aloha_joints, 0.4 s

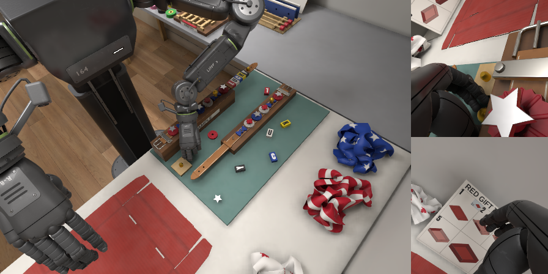R joints 129 48 -110 97 89 -72 48, 572 -221 401, 0 0 -100, 100 0 0, 81, tips 13 -10 103, 18 89 104, 3 89 105, -11 90 102, -24 88 86. L joints 74 41 -115 125 21 -52 72, 387 52 26, 0 0 -100, -77 64 0, 24, tips 12 -21 105, 20 -58 105, 5 -58 105, -9 -34 55, -18 -34 49. Torso joints 737. Base. Camera 772 -135 723, -46 31 -83, 67 74 -9
[1.297, 0.721, -2.004, 2.188, 0.362, -0.906, 1.253, 0.30, 0.012, -0.021, 0.105, 0.020, -0.058, 0.105, 0.005, -0.058, 0.105, -0.009, -0.034, 0.055, -0.018, -0.034, 0.049, 2.245, 0.841, -1.914, 1.686, 1.551, -1.250, 0.845, 1.00, 0.013, -0.010, 0.103, 0.018, 0.089, 0.104, 0.003, 0.089, 0.105, -0.011, 0.090, 0.102, -0.024, 0.088, 0.086, 0.737, 0.000, 0.000, 0.000]

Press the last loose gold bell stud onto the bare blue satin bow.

[1.298, 0.721, -2.004, 2.188, 0.362, -0.906, 1.253, 0.00, 0.012, -0.031, 0.105, 0.020, -0.050, 0.105, 0.005, -0.049, 0.105, -0.009, -0.034, 0.055, -0.017, -0.033, 0.050, 2.245, 0.841, -1.914, 1.686, 1.551, -1.250, 0.845, 1.00, 0.013, -0.010, 0.103, 0.018, 0.089, 0.104, 0.003, 0.089, 0.105, -0.011, 0.090, 0.102, -0.024, 0.088, 0.086, 0.737, 0.000, 0.000, 0.000]
